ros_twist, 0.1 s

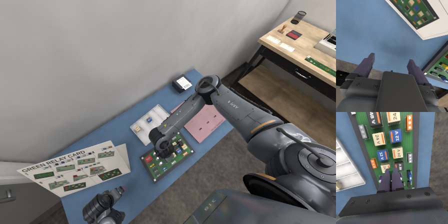R 289 -84 953, 0 0 -100, -100 3 0, 8. L 276 250 960, 0 0 -100, 17 -99 0, 94. Base. Camera 209 -38 1738, 34 -27 -90, -61 -79 0

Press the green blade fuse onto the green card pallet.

right_twist: {linear: {x: -0.066, y: 0.259, z: -0.008}, angular: {x: 0.00, y: 0.00, z: 0.00}}
right_gripper: {position: 0.000}
left_twist: {linear: {x: 0.000, y: 0.000, z: 0.000}, angular: {x: 0.00, y: 0.00, z: 0.00}}
left_gripper: {position: 0.094}
cmd_vel: {linear: {x: 0.000, y: 0.000}, angular: {z: 0.00}}
